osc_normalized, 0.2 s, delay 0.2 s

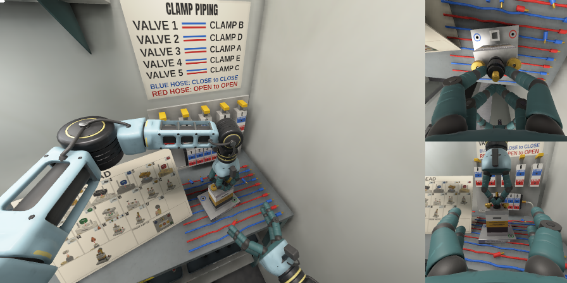R 357 -66 1011, 76 64 7, 64 -77 0, 112, tips 19 -66 131, 19 66 131, -19 66 131, -19 -66 131. L 466 23 1022, 0 0 -100, 58 -81 0, 24, tips 19 19 130, 19 -21 131, -19 -6 130, -19 5 130. Base. Camera 137 12 1476, 77 12 -62, 16 -99 0

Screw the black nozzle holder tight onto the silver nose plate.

[0.000, 0.000, 0.000, 0.000, 0.000, 0.000, -1.00, 0.000, 0.000, 0.000, 0.000, 0.000, 0.000, 0.000, 0.000, 0.000, 0.000, 0.000, 0.000, -0.003, 0.027, -0.006, 0.000, 0.001, -0.375, 0.84, 0.000, 0.000, 0.000, 0.000, 0.000, 0.000, 0.000, 0.000, 0.000, 0.000, 0.000, 0.000, 0.000, 0.000, 0.000]
